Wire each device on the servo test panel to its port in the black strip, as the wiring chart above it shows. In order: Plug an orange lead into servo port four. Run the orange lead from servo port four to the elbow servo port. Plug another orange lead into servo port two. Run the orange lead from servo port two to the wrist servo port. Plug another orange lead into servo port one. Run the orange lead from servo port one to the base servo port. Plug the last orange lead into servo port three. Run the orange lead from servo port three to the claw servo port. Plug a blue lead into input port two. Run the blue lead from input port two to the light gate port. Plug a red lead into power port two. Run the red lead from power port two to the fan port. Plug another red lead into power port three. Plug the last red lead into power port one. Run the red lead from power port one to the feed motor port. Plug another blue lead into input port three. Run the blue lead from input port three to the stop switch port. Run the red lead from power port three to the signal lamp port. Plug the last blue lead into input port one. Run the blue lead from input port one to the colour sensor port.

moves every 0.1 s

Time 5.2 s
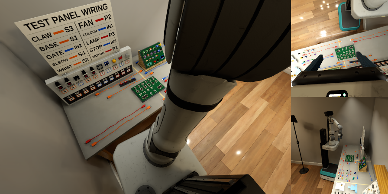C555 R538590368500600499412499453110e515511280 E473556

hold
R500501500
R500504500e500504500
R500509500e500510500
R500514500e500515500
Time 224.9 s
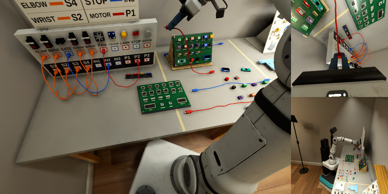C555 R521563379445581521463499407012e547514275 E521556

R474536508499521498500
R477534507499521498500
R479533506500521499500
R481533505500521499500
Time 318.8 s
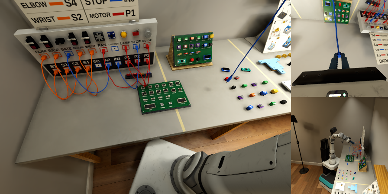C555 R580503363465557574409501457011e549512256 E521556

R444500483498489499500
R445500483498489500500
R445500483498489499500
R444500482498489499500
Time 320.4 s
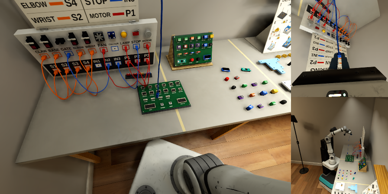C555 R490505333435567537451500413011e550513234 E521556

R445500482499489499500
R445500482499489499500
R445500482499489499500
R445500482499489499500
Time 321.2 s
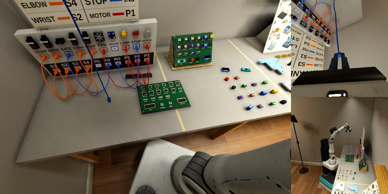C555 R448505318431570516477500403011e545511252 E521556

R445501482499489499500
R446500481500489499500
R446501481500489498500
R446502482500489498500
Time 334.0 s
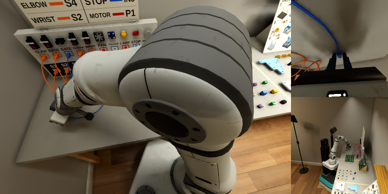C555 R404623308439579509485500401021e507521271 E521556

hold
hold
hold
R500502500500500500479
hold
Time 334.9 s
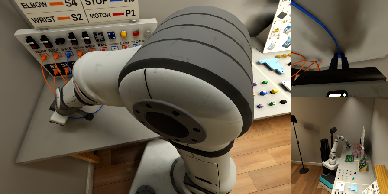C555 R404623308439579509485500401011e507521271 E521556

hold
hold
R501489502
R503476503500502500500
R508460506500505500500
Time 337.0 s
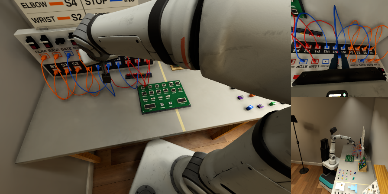C555 R455584352475579556408499460011e537512260 E521556

R523505547501518499500
R516507543501514499500
R510508535501510500500
R504507525
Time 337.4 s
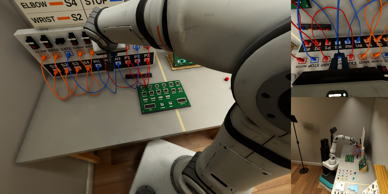C555 R462586368486579560402500478011e530514269 E521556

R501505517500502500500
R499503508
hold
R500500500
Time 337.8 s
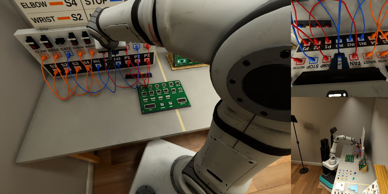C555 R462588374488578561402500481011e528515272 E521556

hold
hold
hold
R499500500
R499500501500500499500
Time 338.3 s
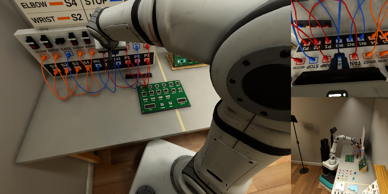C555 R462588374488578561402500481011e528515272 E521556

R499501503
R499502505
R499502506
R499500506
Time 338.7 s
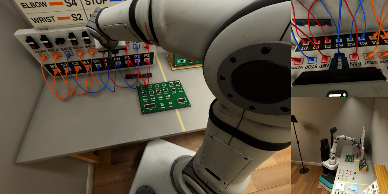C555 R461588376489579561402501481011e527515273 E521556

R499499505
R499499505
R498499507
R498499508
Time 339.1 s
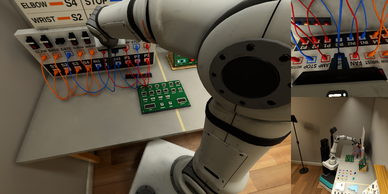C555 R461588378489579560402501481011e526516275 E521556

R498499508
R498499508
R498499510
R497499511
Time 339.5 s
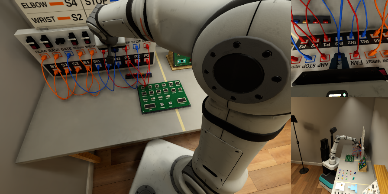C555 R461588380489579560402501481011e525517277 E521556

R498499509
R500500501501500500500
hold
hold
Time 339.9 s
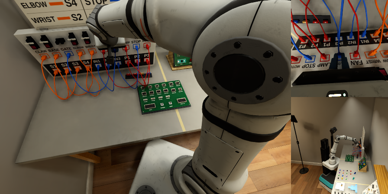C555 R461588379490579560402501481011e525516276 E521556

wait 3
R500499501501500500529
hold
hold
R500499501500500501500
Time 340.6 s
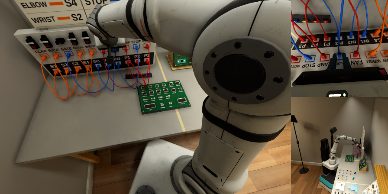C555 R461588380490579561402501481018e525516276 E521556

hold
hold
hold
hold
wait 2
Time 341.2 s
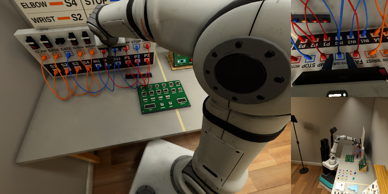C555 R461588380489579561402501481040e525516276 E521556

R501493491
R503486481
R505477469
R505475463
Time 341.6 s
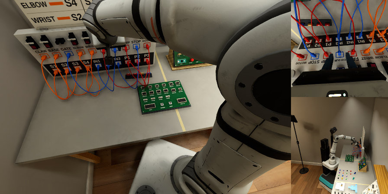C555 R462583373489579561402501481040e529514270 E521556

R503474457
R501476455
R499476456
R498475457
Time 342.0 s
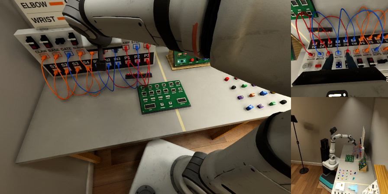C555 R462573355489578561402501481040e538512259 E521556

R498473458
R499473459499499501500
R500479467
R502486476
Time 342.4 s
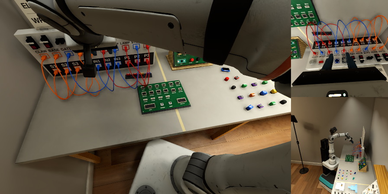C555 R462562338487579561402500480040e546511252 E521556

R501494488
hold
hold
hold
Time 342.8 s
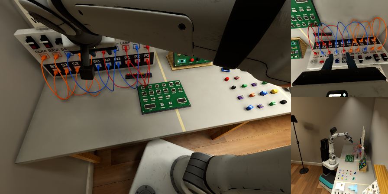C555 R462561336488579560402500480040e548512251 E521556

hold
hold
hold
hold
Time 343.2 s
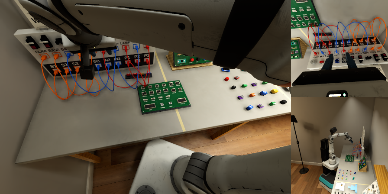C555 R462561336488579560402500480040e548512251 E521556

hold
hold
hold
hold
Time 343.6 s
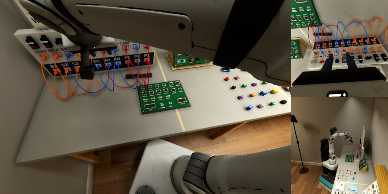C555 R462561336488579560402500480040e548512251 E521556

done
